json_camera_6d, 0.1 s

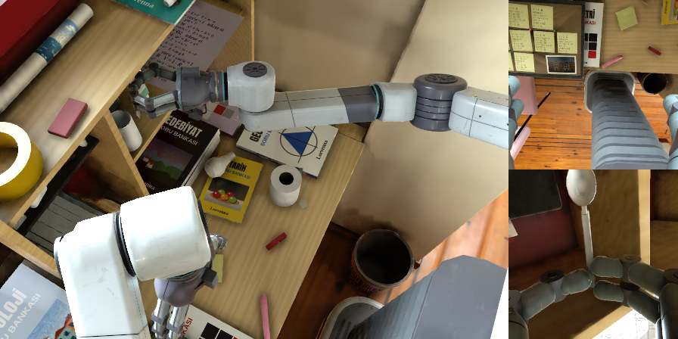R -232 -149 835, -100 5 -6, 7 83 -56, 0, tips 0 -10 129, 12 6 130, -12 7 130. L -84 168 635, -1 46 89, 45 -79 42, 126, tips 0 75 145, 12 -74 147, -12 -74 147. Camera 1192, 1 -46 -89
{"right": {"position": [-0.232, -0.149, 0.835], "rotation": [-0.023, 0.560, 0.828, 0.074, 0.827, -0.558], "gripper": 0.000, "thumb": [0.000, -0.010, 0.129], "index": [0.012, 0.006, 0.130], "middle": [-0.012, 0.007, 0.130]}, "left": {"position": [-0.084, 0.168, 0.635], "rotation": [-0.891, -0.406, 0.201, 0.453, -0.789, 0.416], "gripper": 0.126, "thumb": [0.000, 0.075, 0.145], "index": [0.012, -0.074, 0.147], "middle": [-0.012, -0.074, 0.147]}}

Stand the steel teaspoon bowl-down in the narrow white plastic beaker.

{"right": {"position": [-0.251, -0.149, 0.839], "rotation": [-0.085, 0.569, 0.818, 0.154, 0.818, -0.554], "gripper": 0.000, "thumb": [0.000, -0.008, 0.128], "index": [0.012, 0.004, 0.129], "middle": [-0.012, 0.006, 0.130]}, "left": {"position": [-0.084, 0.168, 0.635], "rotation": [-0.891, -0.406, 0.201, 0.453, -0.789, 0.416], "gripper": 0.126, "thumb": [0.000, 0.075, 0.145], "index": [0.012, -0.074, 0.147], "middle": [-0.012, -0.074, 0.147]}}
